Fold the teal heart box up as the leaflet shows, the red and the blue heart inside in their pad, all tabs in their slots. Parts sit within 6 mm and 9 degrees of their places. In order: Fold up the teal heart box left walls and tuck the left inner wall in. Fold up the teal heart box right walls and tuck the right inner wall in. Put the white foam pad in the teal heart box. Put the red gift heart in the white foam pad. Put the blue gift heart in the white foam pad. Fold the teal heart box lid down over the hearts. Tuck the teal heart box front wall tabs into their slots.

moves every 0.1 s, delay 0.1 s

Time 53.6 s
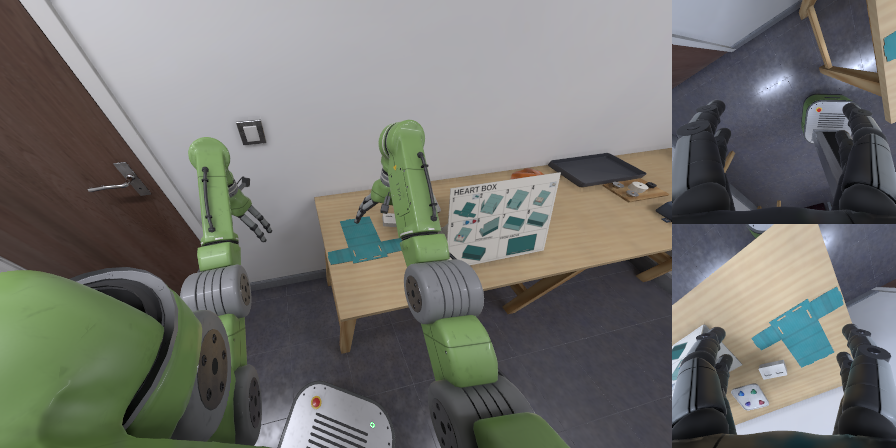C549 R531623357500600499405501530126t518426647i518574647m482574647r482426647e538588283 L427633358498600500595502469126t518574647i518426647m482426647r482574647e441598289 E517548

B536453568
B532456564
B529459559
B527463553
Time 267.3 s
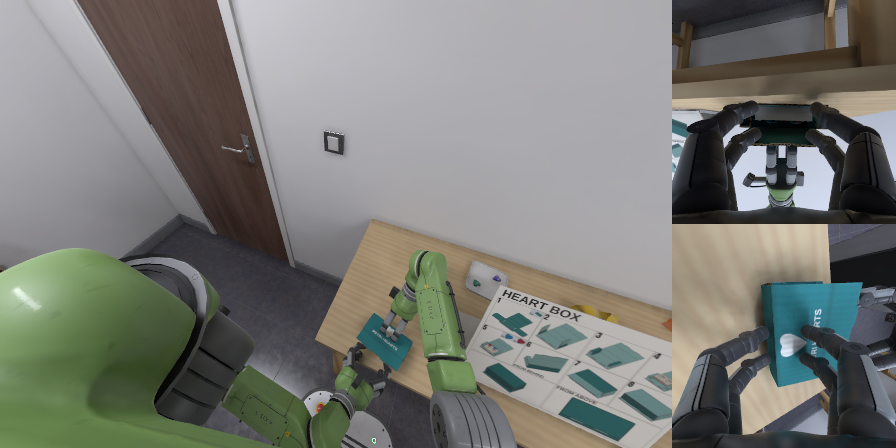C548 R540681303477593471441463429035t518476646i518527647m482526647r482475647e548621244 L521686283556553564424501565056t519536647i518464647m482464647r482536647e422631274 E524547

L495483493483500514500
Ri500498499m500499500 L502482501482500515500
L509486509484500514500
Ri500498499 L513491513486500511500
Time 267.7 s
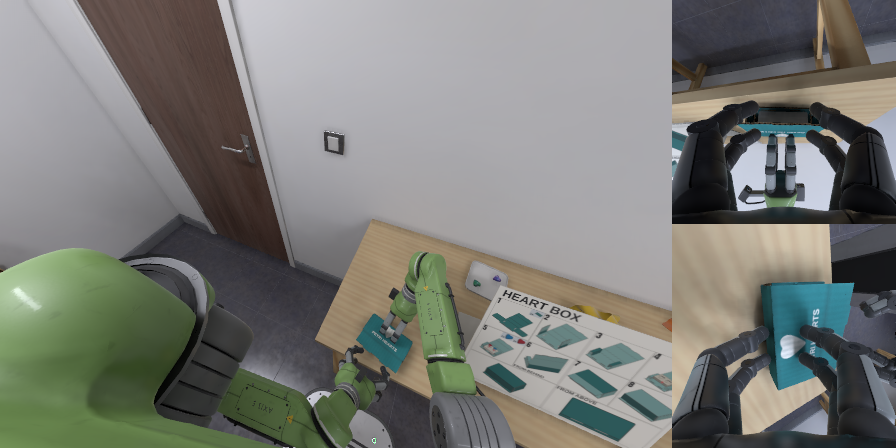C548 R540682303477593471440463429034t518476646i518526647m482525647r482475647e548621244 L518681280543576548424501565056t519536646i518464647m482464646r482536646e419627266 E524547

Rm500499499 L510495509492500506500
Ri500501500
Ri500501500
L499500500
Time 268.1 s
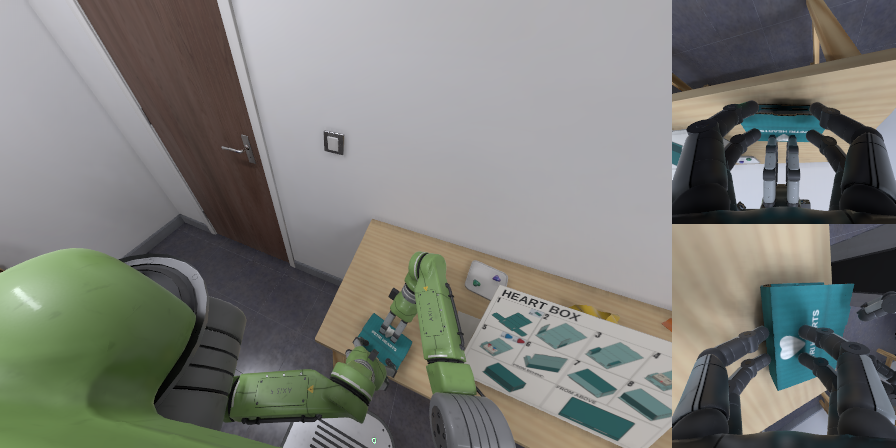C548 R540682303477593471440463429033t518476646i518524646m482525646r482475647e548621244 L521679283534586538424501565056t519536646i518464647m482464646r482536646e425628256 E524547

Rm500498500
Ri500499500 L500501500499500501500
L502506502497499502500
R500500500 L504511504496499503500
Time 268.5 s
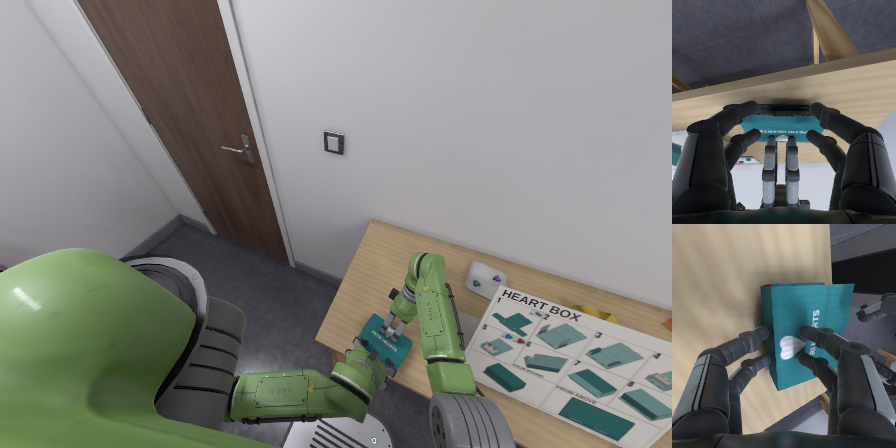C548 R540682303477593471440463429033t518476646i518525646m482525646r482475647e548621244 L521679283534586537424501565056t519536646i518464647m482464646r482536646e425628256 E524547

Ri500500501 L503512503497499503500
R499500499m500498501 L501511501498500502500
L500510500498500502500r500500501
R498500498 L501511501498500502500m500500501
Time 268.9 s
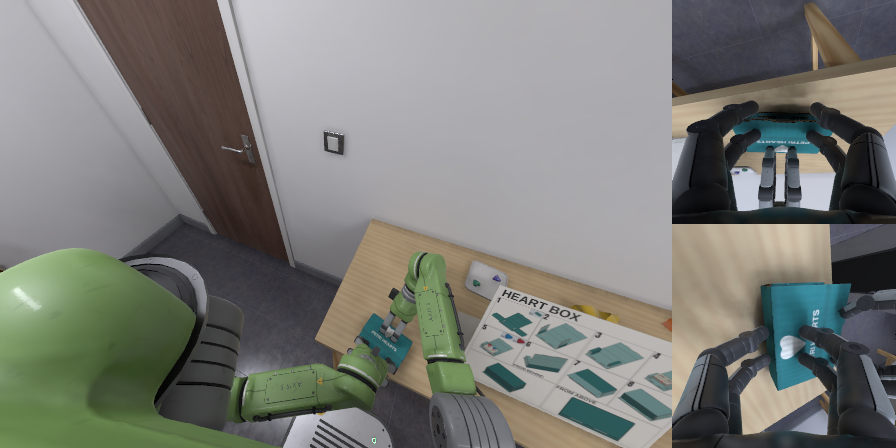C548 R539682303477593471440463429032t518476646i518524647m482524647r482475647e548621244 L522684285530589534423502564056t518536646i518464647m482464646r482536646e429630254 E524547

R499500498 L502511502498500502500
R499499498m500501500 L502511503498500502500r500500501
Ri500500499 L502511504498500502500
R500499499m500502500 L502510504498500502500
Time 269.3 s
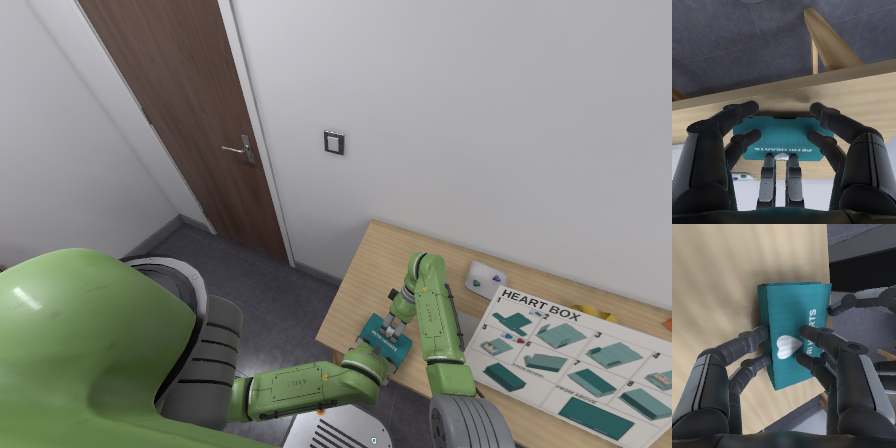C548 R539681302477593471440463429034t518475647i518525647m482523647r482475647e548622244 L523687286528590532423501564056t519536646i518464647m482465646r482536646e432631254 E524547

R500499499 L502506503498500502500m500499501
Rr500502500
hold
Rr500503500
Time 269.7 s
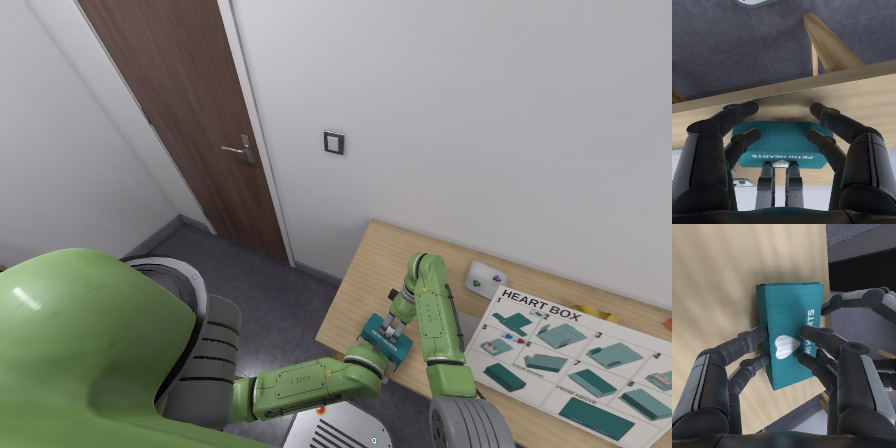C548 R539681302478593471440464428034t518474647i518525646m482524647r482474647e548621243 L523689286527592530424501564056t519536646i518464647m482465646r482536647e433631253 E524547

hold
R499499499t501503500 L502500501m500498501
Rr500504499 L502499502
L503498502r500501500
Rt500504499r500505499 L503497503m500498501
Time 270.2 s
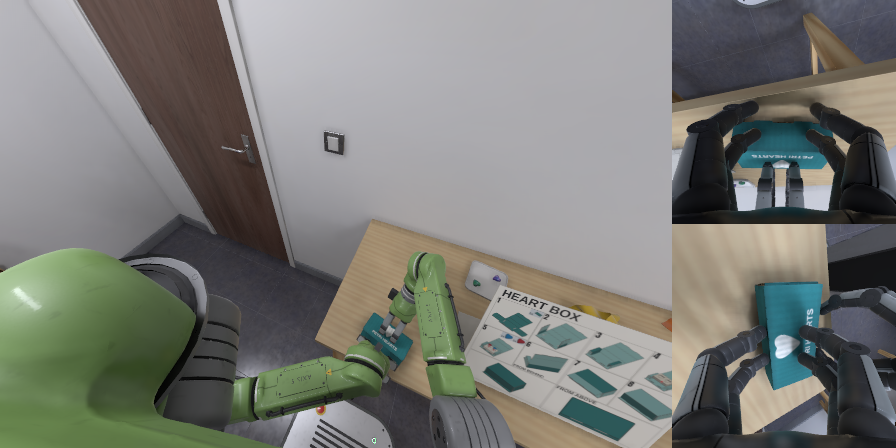C548 R539680302478593472440464428035t519474647i518525646m482524647r482474647e548621243 L524688287526592529423501564056t519536646i518464647m482464647r482535647e433631253 E524547

R499500497 L504497503
R498501496t500505499r500506499 L505498504
L505499504
Rt500506499 Lr500502500
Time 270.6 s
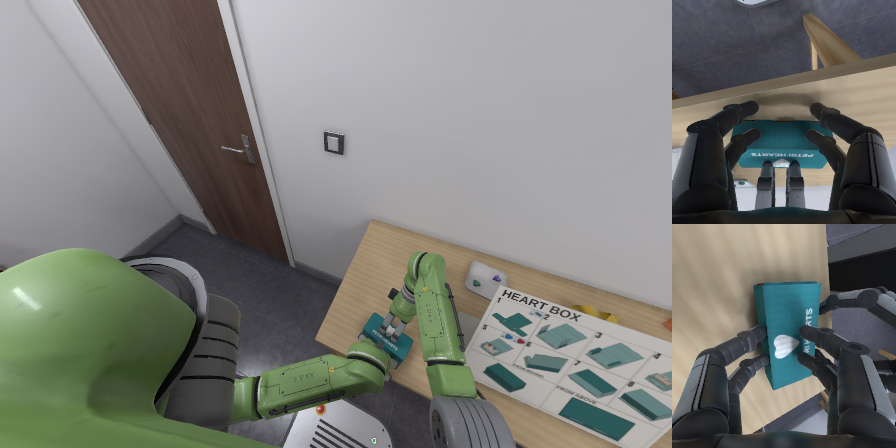C548 R539680302478593472440464428036t519473647i518525646m482524647r482473647e548621243 L524688288526592529424501564056t519536646i518464647m482464647r482536647e435632253 E524547

Rr500508498 L504498503
R498502496499500501500t499508498 Lm500499500
Rr500509498
Rt499509498
R497502496499500501500t500509498r500510498
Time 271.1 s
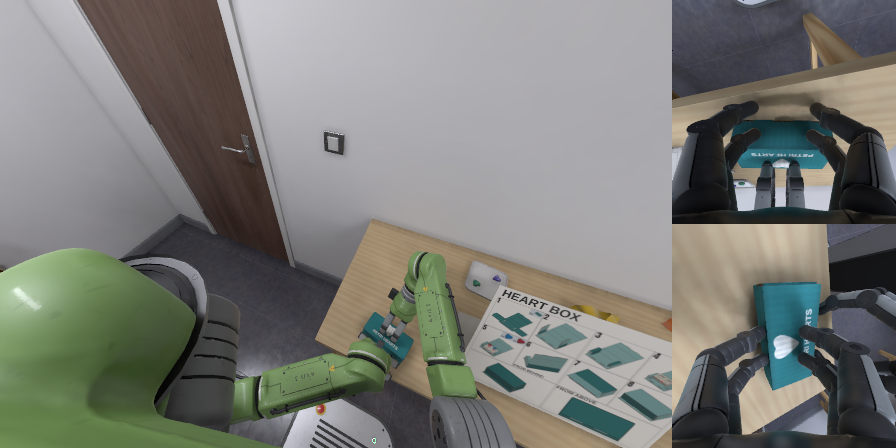C548 R539680302478594472440465428035t518473647i518525646m482524647r482473647e548621243 L525688288526592529424501565056t518536646i518464647m482464647r482536646e435632253 E524547

L502498501
L501497500
Rt500509498r500510498 L502496500
Rt500508498r500509498 L502495500r500502501
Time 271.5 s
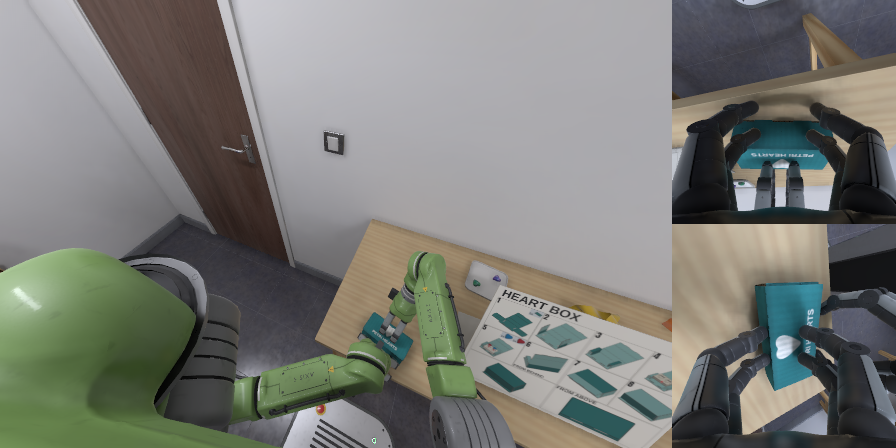C548 R539680302478594472441465428033t518475647i518525646m482524647r482475647e548621243 L524688287526592529424501564056t518536646i518464647m482464647r482536646e435632253 E524547

L502494501
Rr500508498 L502495501m500499500r500501501
L502496501
Rt500505498r500506498
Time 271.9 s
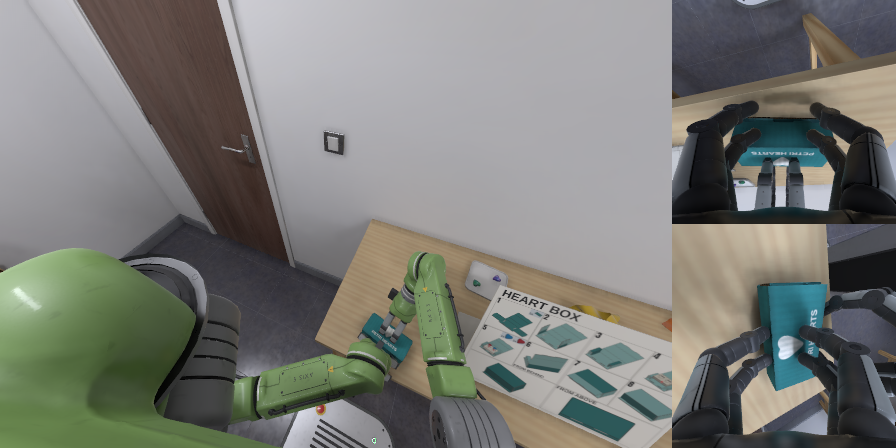C548 R539680302478593472441464428031t518478646i518525646m482525647r482477646e548621243 L524687287526592529424501564056t519536646i518464647m482464647r482536647e435631253 E524547

Rt500504499
Rr500505499
Rt500503499m500499499 Lr500501500
Rt500502499r500504499 L503497501
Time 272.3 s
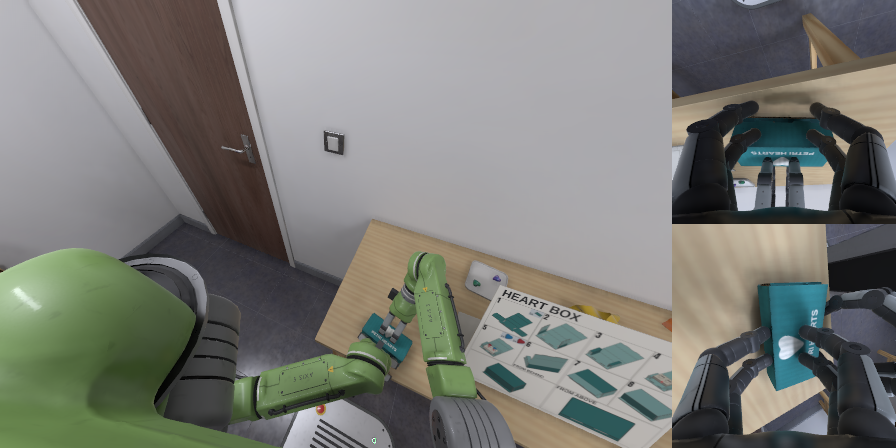C548 R539680302478593472441464428031t518478646i518525646m482525647r482478646e548621243 L524687287526592529424501564056t518536646i518464647m482464647r482536647e435631253 E524547

Rr500504499 L503497502
Rt500502500 L504498503
Ri500500501r500504500 L505498504r500500499
R499502497 L504498504
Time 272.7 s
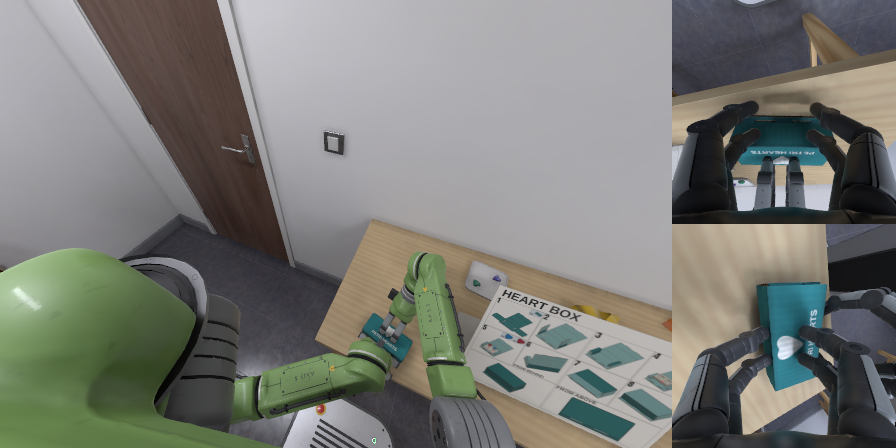C548 R539680302478593472441464428032t518476646i518524646m482524646r482476646e548621243 L525687288526592529423501564056t519536646i518464647m482464647r482536647e435631253 E524547

R498503497 L504499503
R498504496t501504499m500500501 L503501502
R497504496500500500500 L503502502m500501500
R497505495501500500500i500501500r500507498 L503503502
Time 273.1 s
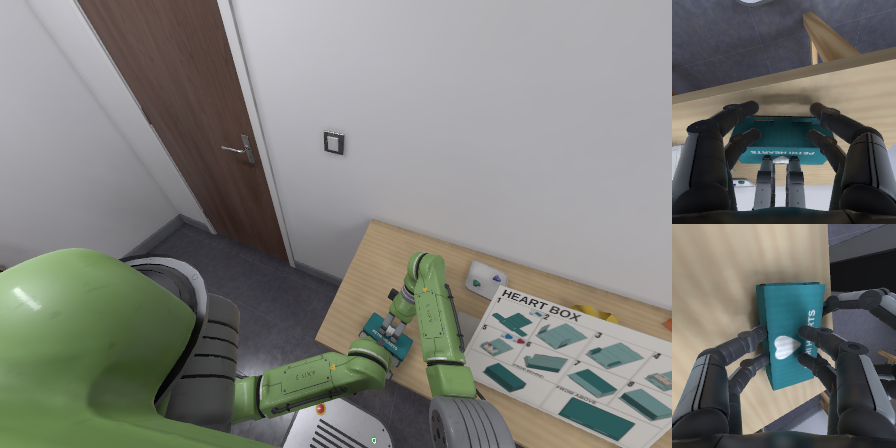C548 R539681302478593472441465428034t519474647i518524647m482525646r482474647e548621243 L525688289526592529424501565056t518536646i518464647m482463646r482536646e436632252 E524547

R497505495501500499500t500506499 L502504501
Rr500508498 L502504501
R498506496t500507498r500509497 Lr500499501
R498506496500500500500 L501501502m500499501
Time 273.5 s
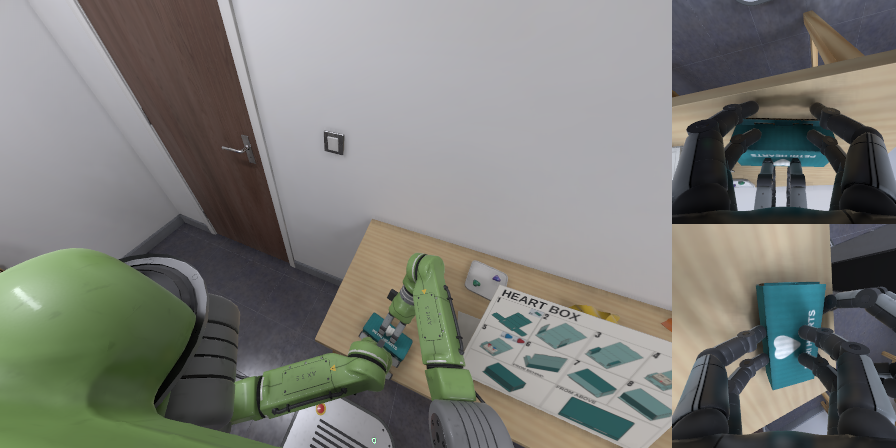C548 R539681302479594474440466427034t519474647i518524646m482525646r482473647e547622242 L525689289526592529424501564056t519536646i518464647m482465646r482537646e436632253 E524547

Rt500507498i500501501
Rr500509498
Rt499507498 Lr500500501
Rt499508498r500510498 L502500501
R498505496 L501500500
R499505496
R499506497m500498500 L500500500m500499501
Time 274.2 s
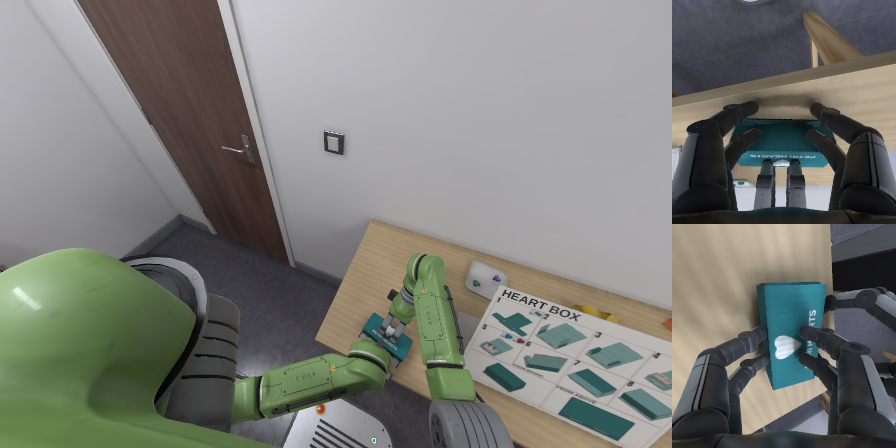C548 R539681302479594474440466427034t518475647i518525646m482526647r482475647e547622242 L525689289526592530423501564056t518536646i518464647m482464646r482536647e436632253 E524547

Ri500500501 L500500499
L500501499
Ri500498501m500496500 L500500499
Rm500495500
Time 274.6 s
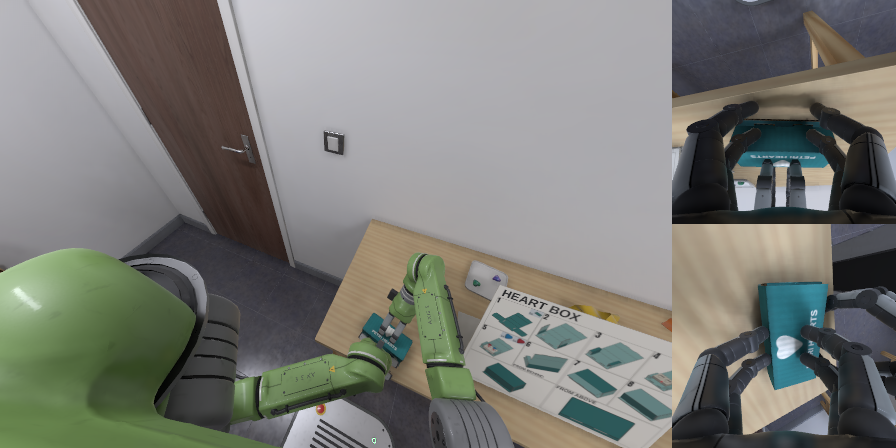C548 R539681302479594473440466427034t518476646i518527646m482527647r482476647e547622242 L525689288526592530423501564056t519536646i518464647m482464647r482536647e435632253 E524547

Lm500499500
Ri500497501m500494499
Rt501505499i500496501m500493500 Li500501500
Rr500507498 Lr500500499
R500505497m500492499 L500500499m500499499
R500505497t500504499i500495501r500506498
R499504497i500495500m500492498
Ri500494500m500491498 Lm500501500
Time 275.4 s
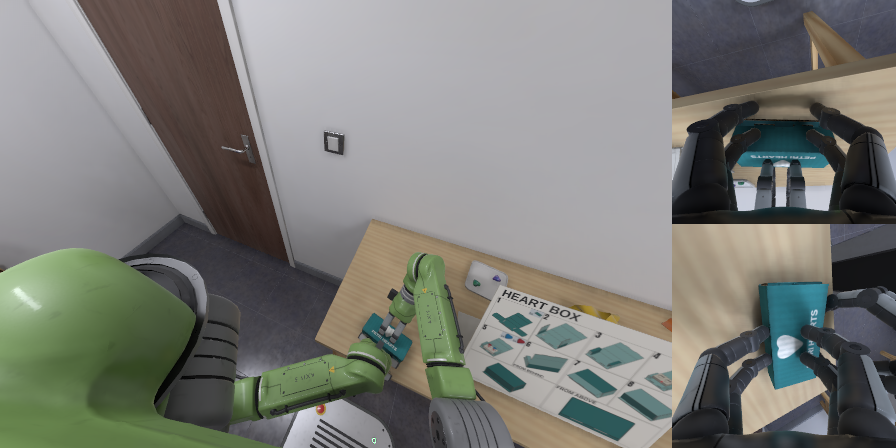C548 R539681302479594473441466427034t519477647i518527648m482526647r482477646e548622243 L525689288526592530423501564056t519536646i518464647m482464646r482536646e435632253 E524547

R500504497
Rt500503498i500494499r500505498
hold
Rt500502499i500493499r500504499
Ri500493499m500495499
Rr500504499
R500503498i500493498m500496499r500504499 L500499499
Li500500499
Rt500502500i500492498 L500499500i500499500
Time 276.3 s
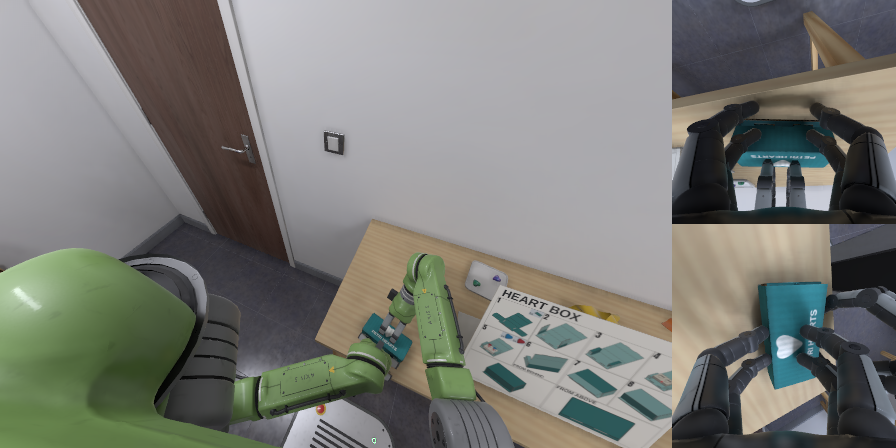C548 R539681302479594473440466427033t519476646i518525647m482523646r482477646e548622242 L525689288526592530423501564056t519536646i518464647m482465646r482536646e435632253 E524547

R500502498r500503500 Li500499500m500499500
Rm500498500
Rt499501500i500496499
Ri500497500m500500501
Ri500498500m500501501 Lr500501501
Rt500501500i500499500m500502501r500502500
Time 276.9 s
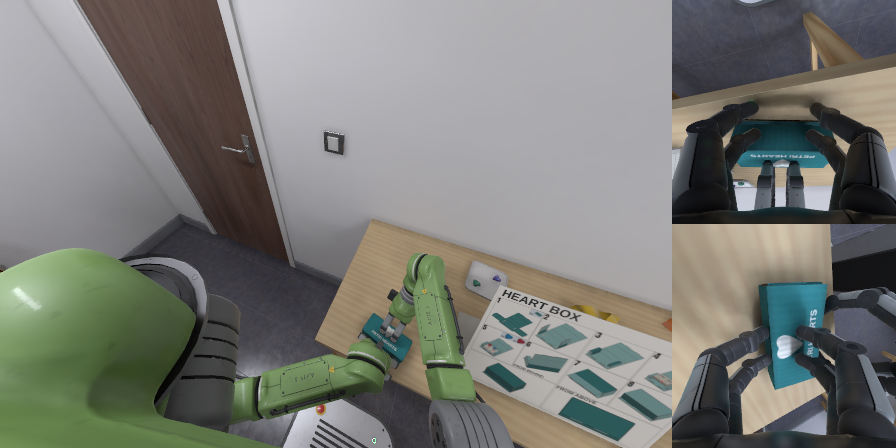C548 R539681302479594474440466427029t518476646i518521646m482521646r482477647e547622242 L525689288526592529423501564056t519536646i518464646m482464646r482536646e435632253 E524547

Ri500500499
Ri500501500m500503501
R499503498t501500500i500502500m500504500
R499505498i500503501m500505501r500501500
Ri500503501m500505501r500501499 L500499499
R499506497i500503501 L499499498
Rt500499500m500504501r500500499 L499500498
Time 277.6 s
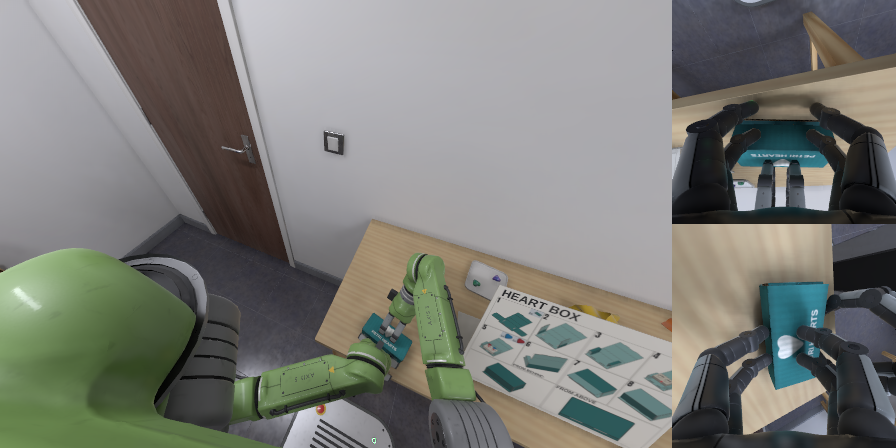C548 R539681303479594474440466427030t519476647i518522646m482523646r482477647e547622242 L524689288526592530423501564056t519536646i518464646m482464646r482536647e435632253 E524547

R499505497i500504502m500504501
Rr500499500
Rm500504502r500499501
Ri500505503 L499499499
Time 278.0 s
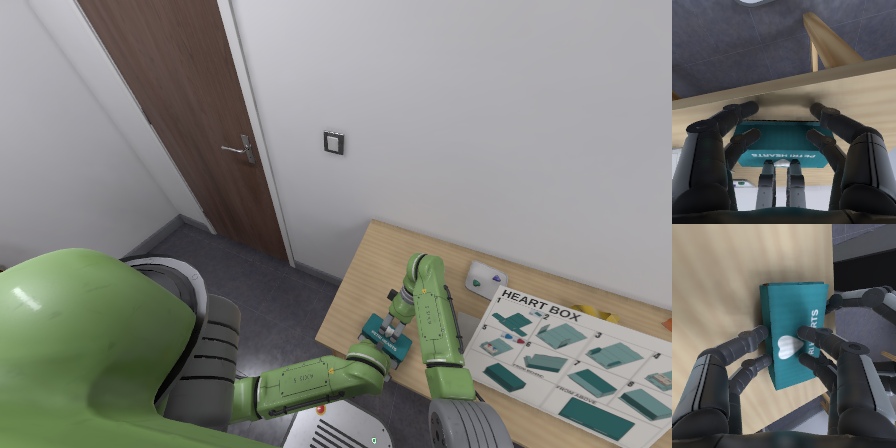C548 R539682302479594473440466427031t519475647i518523645m482526647r482477646e547622242 L524689287526592530423501564056t519536646i518464646m482464646r482536647e434632253 E524547

R500502498 L498498496
R500500499t500497500i500509503m500504500r500496500 L496495494e495500501
R502497501i500509502m500502499 L495487493e494502501
R503492502i500507501m500500499r500497500 L495480494e495502501
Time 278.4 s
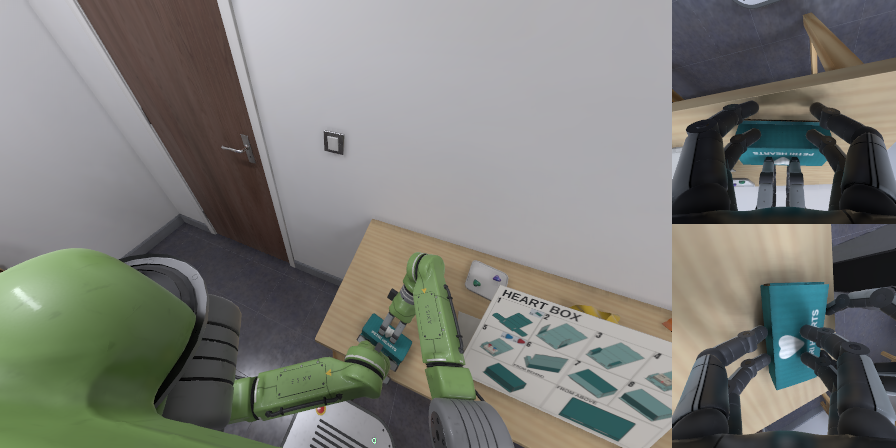C548 R539681302479594473440466427038t519474647i518528648m482529647r482474647e547622242 L523687286526592530423501564056t518536646i518464646m482464646r482536647e433631253 E524547

R504486504t500496500i500503499m500502499r500496500 L494474498
R505481505i500500499m500502500 L491472505
R509477506502500498500i500499499 L487472519
R513475506504500496500i500499499 L484473531
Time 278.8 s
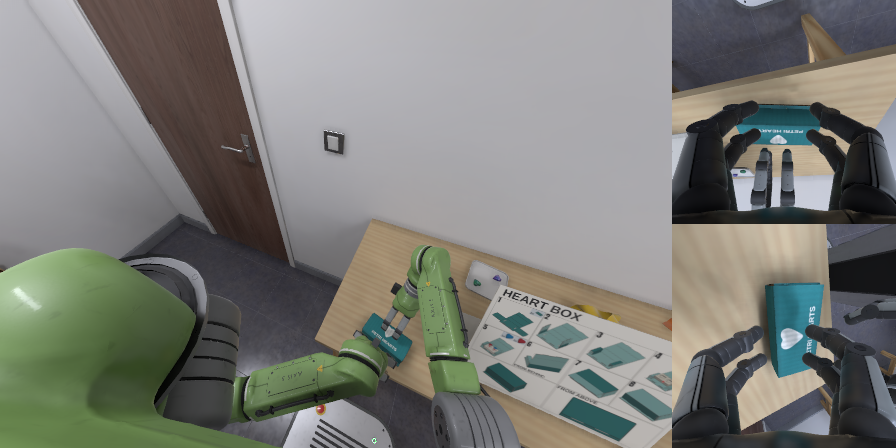C548 R541674305480594474440467427046t519470647i518532647m482530647r482470647e548618244 L520675287527592529424502564056t519536646i518464646m482464646r482536647e431630252 E524547

R519472506507500494500 L481473537499500501500
R524470506509500493500 L481474539
R523474505509500493500 L484477534
R517481503507500494500 L488482526
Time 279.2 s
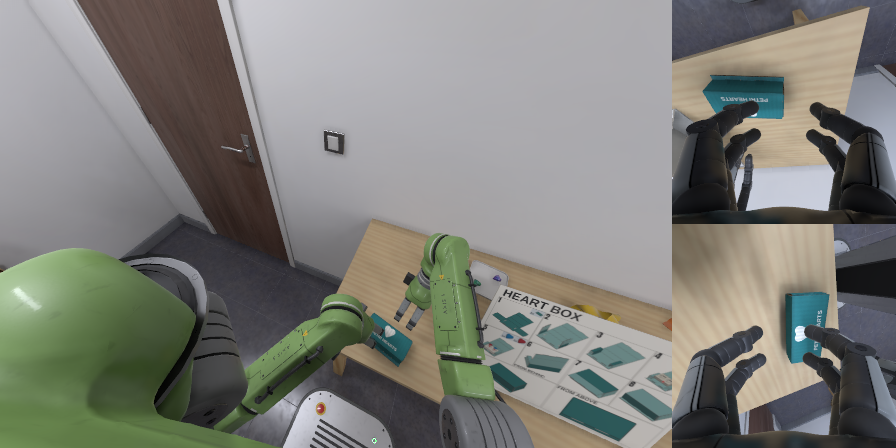C548 R550662308488598485438481424046t519469647i518531647m482531647r482470647e549613242 L512664304526592528424502565056t518536646i518464646m482464646r482536647e435628244 E524547

R509490501 L494490514
R503497500 L498496504
Le507518507
hold
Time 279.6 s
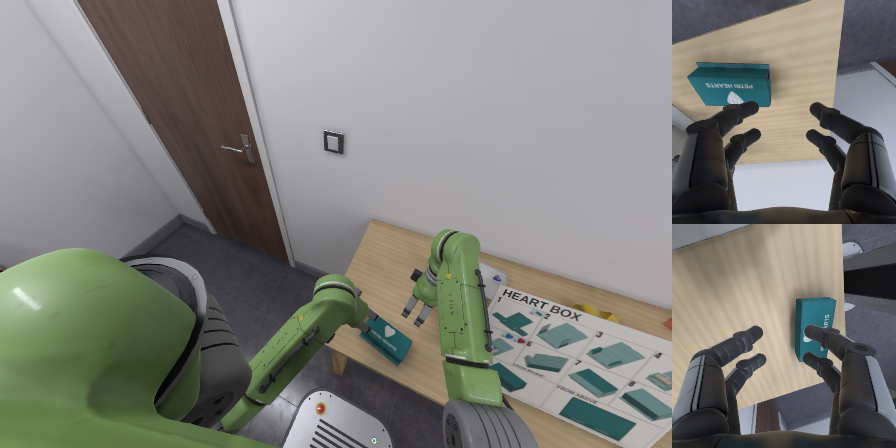C548 R554658309492599490437487424046t519469647i518531646m482531647r482469647e549612240 L509660309526592528424502565056t518536646i518464646m482464646r482536647e440627243 E524547

L500500499
hold
hold
hold
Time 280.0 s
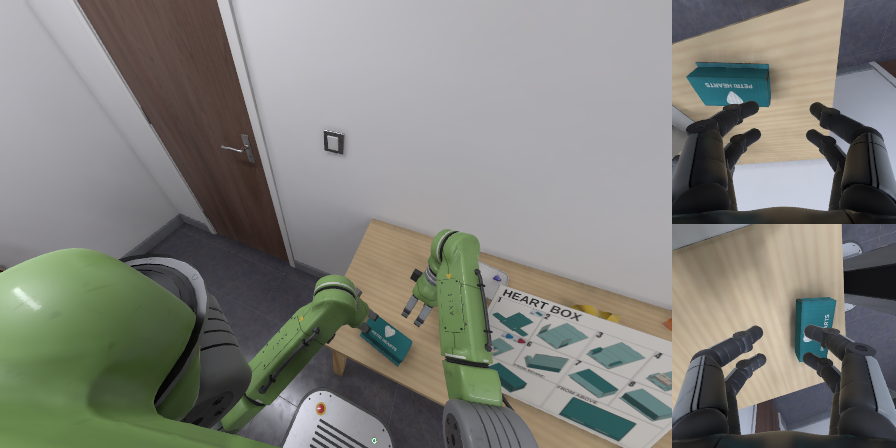C548 R554659309492599489437487424046t519469647i518531646m482531647r482469647e549612241 L510660309526592528424502564056t518536646i518464646m482464646r482536647e440627243 E524547

hold
hold
hold
hold
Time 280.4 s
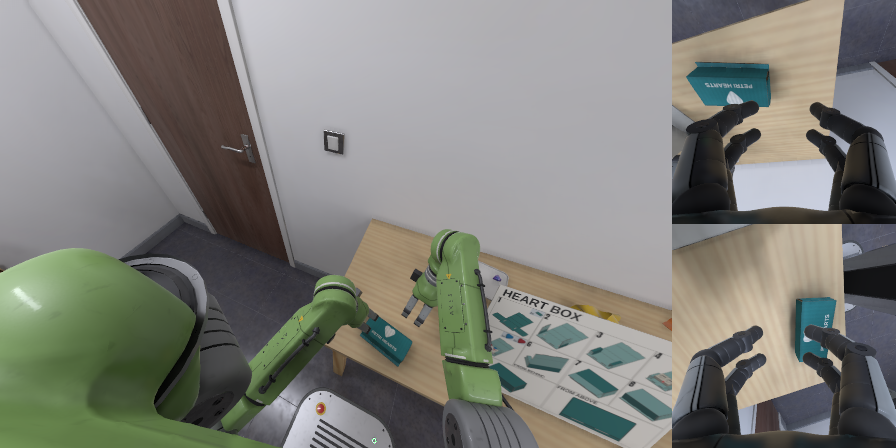C548 R554659309492599489437487424046t519469647i518531646m482531647r482469647e549612241 L510660309526592528423502564056t519536646i518464646m482464646r482536647e440627243 E524547

done
